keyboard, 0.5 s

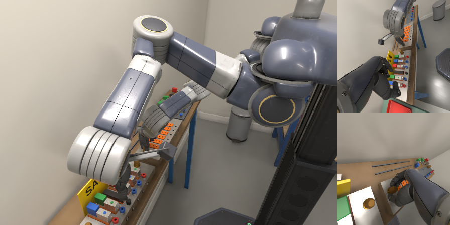R -83 539 605, 0 100 0, -29 0 96, 23, tips 14 28 124, 24 66 126, 6 66 126, -11 43 56, -22 42 51. L -102 404 322, 0 100 1, 24 1 -97, 18, tips 17 -23 106, 17 -70 107, 6 -44 74, -10 -40 66, -21 -39 60. Base. Camera 581, 1 52 85, 100 -2 0

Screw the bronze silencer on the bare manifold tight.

R> w1 q60 z7 ring 1 -1 7 little -1 -1 7
